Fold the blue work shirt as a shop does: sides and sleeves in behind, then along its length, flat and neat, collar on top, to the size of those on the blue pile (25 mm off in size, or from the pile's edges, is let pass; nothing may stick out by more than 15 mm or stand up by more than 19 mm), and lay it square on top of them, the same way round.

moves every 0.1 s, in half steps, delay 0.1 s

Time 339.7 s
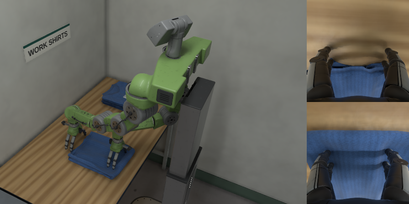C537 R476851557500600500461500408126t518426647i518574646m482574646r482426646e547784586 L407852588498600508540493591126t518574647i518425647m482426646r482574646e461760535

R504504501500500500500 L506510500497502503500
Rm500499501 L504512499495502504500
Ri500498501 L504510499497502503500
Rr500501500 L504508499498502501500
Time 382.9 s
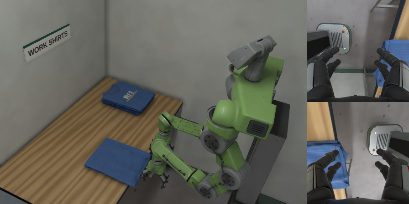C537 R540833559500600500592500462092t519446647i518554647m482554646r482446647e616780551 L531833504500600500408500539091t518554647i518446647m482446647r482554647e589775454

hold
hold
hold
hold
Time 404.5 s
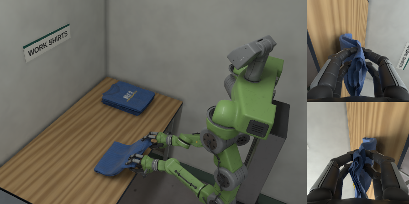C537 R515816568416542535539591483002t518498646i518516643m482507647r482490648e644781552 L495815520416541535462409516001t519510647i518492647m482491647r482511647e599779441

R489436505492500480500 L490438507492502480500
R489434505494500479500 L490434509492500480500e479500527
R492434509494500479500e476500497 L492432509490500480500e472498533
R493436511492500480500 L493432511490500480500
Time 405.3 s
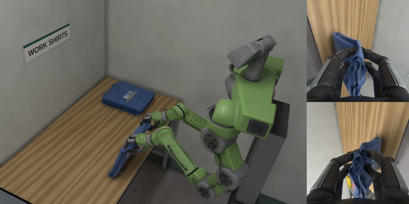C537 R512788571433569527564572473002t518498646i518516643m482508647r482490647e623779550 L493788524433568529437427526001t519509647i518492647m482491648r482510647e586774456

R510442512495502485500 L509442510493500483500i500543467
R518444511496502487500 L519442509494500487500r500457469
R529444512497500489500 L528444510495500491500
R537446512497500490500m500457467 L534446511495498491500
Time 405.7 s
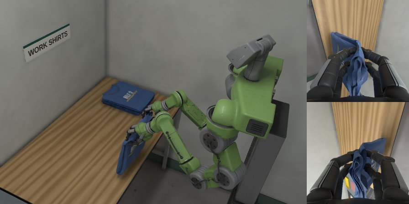C537 R516776574440576524571564470002t518498646i518517643m482508647r482490647e615774551 L496775526440576526430435530001t519509647i518491647m482490648r482510647e579769463

R539452513497502490500 L539450511495498491500
R541458513497502490500 L541456511495500491500
R539464513495500491500 L541464513495500491500
R538470516495500491500 L539468513498500492500
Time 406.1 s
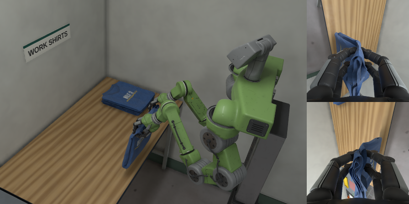C537 R525766576445581522574559469002t518498646i518517643m482508647r482491647e614769552 L505766529445580523426440531001t519509647i518491647m482490648r482510646e577763467

R536476516498502492500 L536474514498500494500
R536480514i500467482 L536480514498500494500
R536484516501500496500 L536484514
R536486516 L536484514499500496500t500469480
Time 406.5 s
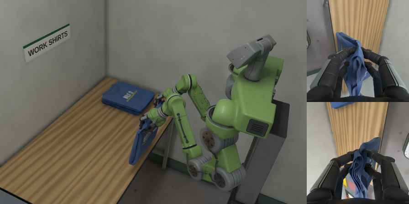C537 R532762580448583521576556468003t518498646i518517643m482508647r482491647e616765552 L513761532448582522424443532001t519509647i518491647m482490648r482510646e577759469

R534488515499502498500 L534486515
R532490515499502498500r500544468 L532490515
R529492514499500496500 L529492514499500498500
R527492513 L527492513
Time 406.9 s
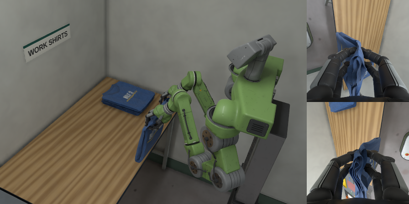C537 R539760584449584521577555467003t518498646i518517643m482508647r482491647e619763551 L520759536449583522423445532001t519509647i518491647m482490648r482510646e578756470

R524494511e513490494 L524494511499500498500e499500511
R522496510e513492494 L522496510e498504515
R517498509499500498500e509494495 L519496509e500502513
R515498508e505494496 L514498506499500498500
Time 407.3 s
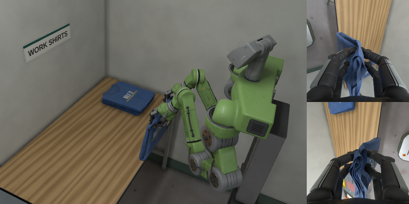C537 R543759586450584520577554467003t518498646i518517643m482508647r482491647e622762550 L524758539449584521423445532001t519509647i518491647m482490648r482510646e578757472

L509498503
L504498499
hold
R502498499
hold
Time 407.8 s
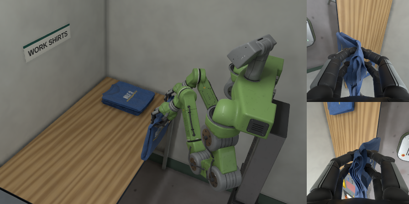C537 R544759587450584520578554467003t518499646i518517643m482508647r482491647e623762550 L525758539450584521423446533001t519509647i518491647m482490648r482510646e578756472

hold
hold
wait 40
B501498500
B504494500
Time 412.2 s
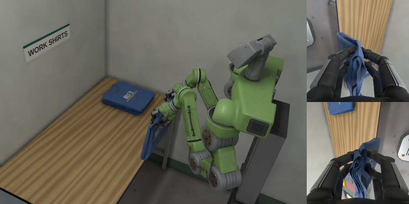C537 R544759587450584520578554467003t518499646i518517643m482508647r482491647e623762550 L525758539450584521423446533001t519509647i518491647m482490648r482510646e578756473

R502500499 B507487500
B511479499
B515472499
B519466499
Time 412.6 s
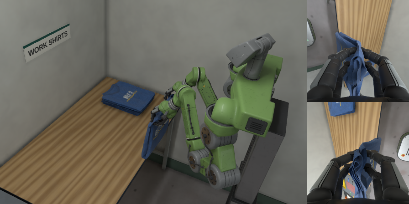C537 R544758593450584521578554467003t518499646i518517643m482508647r482491647e622762560 L525758546450584522423446532001t519509647i518491647m482490648r482510646e577756482

B522460500
B525454499
B527450499
B529447499
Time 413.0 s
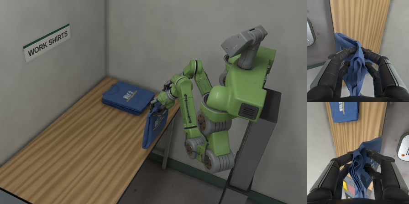C537 R542759616450584521577554467003t518499646i518517643m482508647r482491647e620762582 L522758568450584522423446533001t519508646i518491648m482490648r482510646e574756505

B531444499
B532441499
B533439499
B533439499
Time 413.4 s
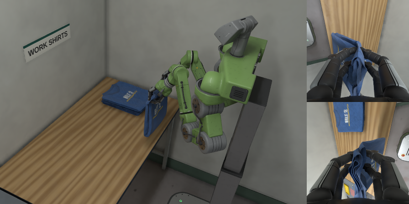C537 R539759645450584521577554467003t518499646i518517643m482508647r482491647e617762611 L520758597450584522423446533001t519508646i518491648m482490648r482509646e572756534

B533439499
B533441498
B532442498
B530445499
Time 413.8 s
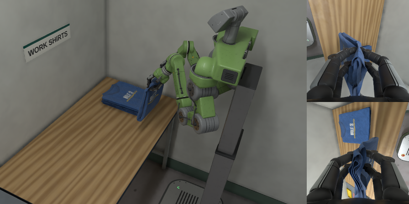C537 R537759676450584521577554466003t518499646i518517643m482508647r482491647e614762641 L517758629450584522423446534001t519508646i518491648m482490648r482509646e569756565

B528448499
B526453499
B523458499
B520464500
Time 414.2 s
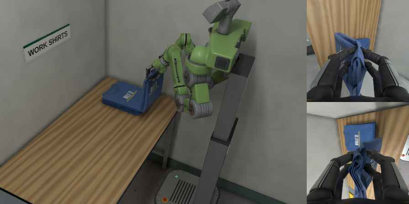C537 R535759702450584521577554466003t518499646i518517643m482508647r482491647e612762665 L515758655450584522423446534001t519508646i518491648m482490648r482509646e566756589

B517470500
B513476499
B509482499
B505490500
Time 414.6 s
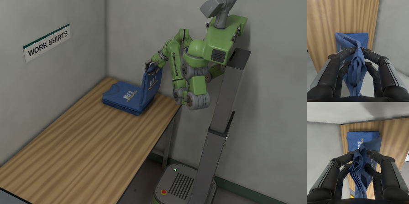C537 R534759716451584521577554466003t518499646i518517643m482508647r482491647e612762678 L513758669451584522423446534001t519508646i518491648m482490648r482509646e565756601

hold
hold
hold
hold
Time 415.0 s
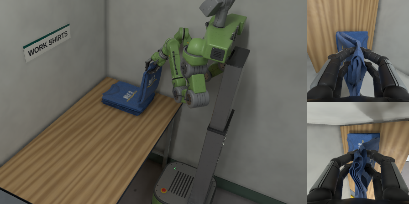C537 R534759717450584521577554466003t518499646i518517643m482508647r482491647e611762679 L514758670450584522423446534001t519508646i518491648m482490648r482509646e565756602

hold
R501500504
hold
hold
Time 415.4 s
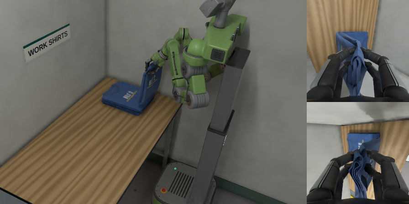C537 R534759717450584521577554466003t518499646i518517643m482508647r482491647e611762679 L513758670451584522423446534001t519508646i518491648m482490648r482509646e565756602

hold
hold
hold
hold
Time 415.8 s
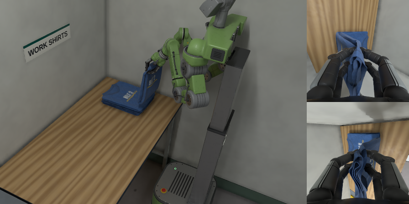C537 R534759717450584521577554466003t518499646i518517643m482508647r482491647e611762679 L514758670450584522423446534001t519508646i518491648m482490648r482509646e565756602

hold
hold
hold
hold
hold
